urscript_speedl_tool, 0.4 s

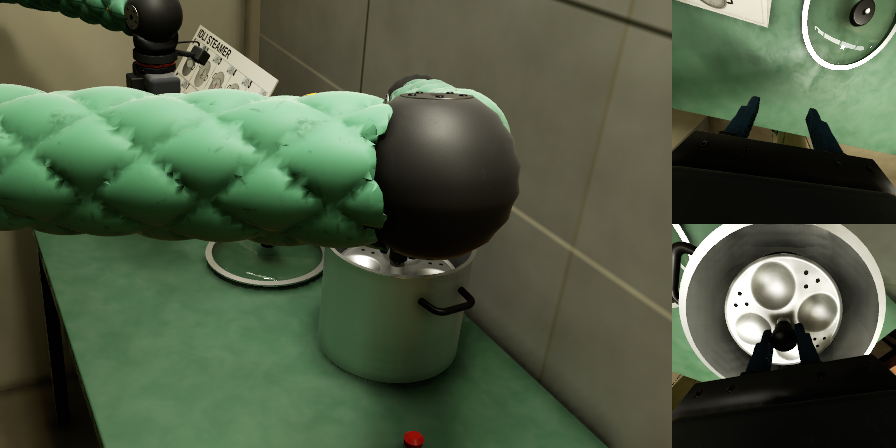R 131 539 981, 0 100 0, 96 0 -29, 30. L -263 504 1236, 0 100 -1, 48 0 -88, 66. Base. Camera 1485, 3 46 89, 100 -7 0

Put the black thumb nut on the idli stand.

speedl(in_tool([0.001, 0.000, 0.008, 0.00, 0.00, 0.00]), a=5) # right
rq_move(207) # right
speedl(in_tool([0.000, 0.000, 0.000, 0.00, 0.00, 0.00]), a=5) # left
rq_move(103) # left
set_base([0.000, 0.000, 0.000])
